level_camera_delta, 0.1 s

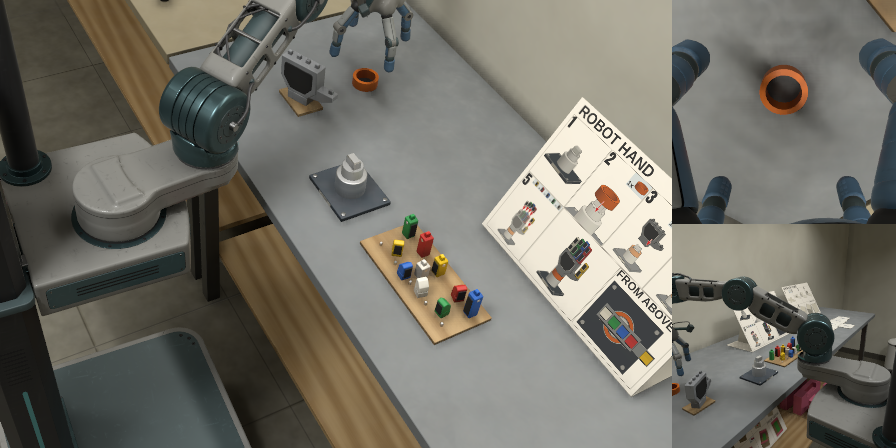R 170 1083 1531, 0 100 0, -43 0 90, 148, tips 0 -83 158, 84 0 158, 0 84 158, -84 0 158. Base. Camera 2044, 6 73 68, 100 -9 0

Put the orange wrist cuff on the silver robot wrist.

R501532500500500500482t500511499i490500499m500490499r510500499 B500500500
